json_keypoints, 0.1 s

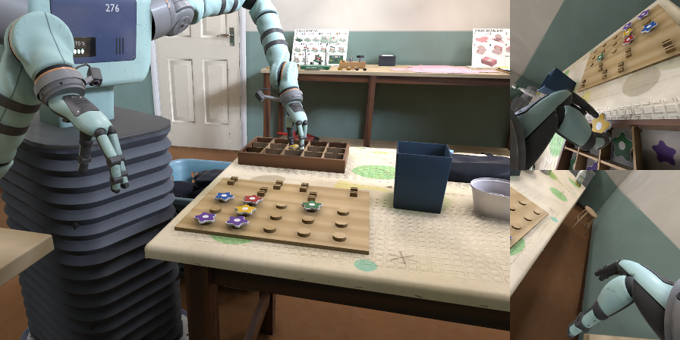R 419 -196 170, 0 0 -100, 100 0 0, 81, tips 13 -10 103, 18 89 104, 3 89 105. L 332 424 66, 0 0 -100, -91 42 0, 21, tips 14 -16 104, 12 -61 105, 6 -38 53. Base. Camera 936 -476 364, -61 73 -32, 77 64 0
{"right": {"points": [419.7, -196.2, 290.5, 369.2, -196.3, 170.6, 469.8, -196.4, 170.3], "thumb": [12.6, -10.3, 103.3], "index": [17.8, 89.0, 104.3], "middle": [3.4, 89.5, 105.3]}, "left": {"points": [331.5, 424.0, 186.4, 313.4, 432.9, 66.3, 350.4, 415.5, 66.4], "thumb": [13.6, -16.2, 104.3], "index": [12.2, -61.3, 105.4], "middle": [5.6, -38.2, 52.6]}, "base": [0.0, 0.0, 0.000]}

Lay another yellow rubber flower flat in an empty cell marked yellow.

{"right": {"points": [419.4, -196.2, 290.6, 369.0, -196.3, 170.7, 469.6, -196.4, 170.5]}, "left": {"points": [315.0, 455.2, 186.2, 303.3, 460.4, 66.1, 327.4, 450.4, 66.2], "thumb": [14.3, -25.4, 102.5], "index": [13.9, -53.3, 104.4], "middle": [5.7, -38.2, 52.6]}, "base": [0.1, 0.1, 0.000]}
